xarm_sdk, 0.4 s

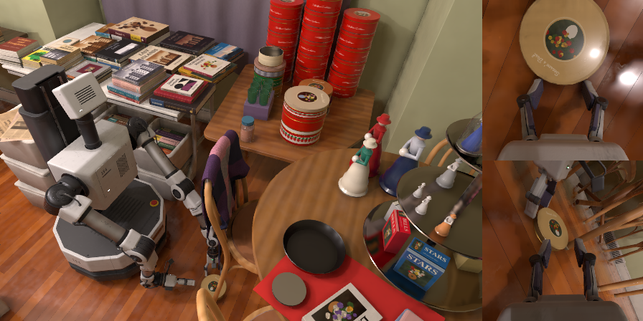R 528 -99 78, 86 42 -29, 46 -37 81, 42. L 599 20 14, 17 -36 -92, -91 -42 0, 68. Camera 1000 -760 1671, -25 69 -68, 93 37 4
right.set_servo_cartesian([528.2, -99.0, 78.4, 109.8, -30.9, 105.7])
right.set_gripper_position(372)
left.set_servo_cartesian([598.6, 20.2, 14.2, -179.8, -23.3, -65.4])
left.set_gripper_position(602)

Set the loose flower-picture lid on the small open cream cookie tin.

right.set_servo_cartesian([528.1, -99.0, 78.2, 109.8, -30.9, 105.7])
left.set_servo_cartesian([599.8, 15.9, 13.2, -179.8, -23.2, -65.1])
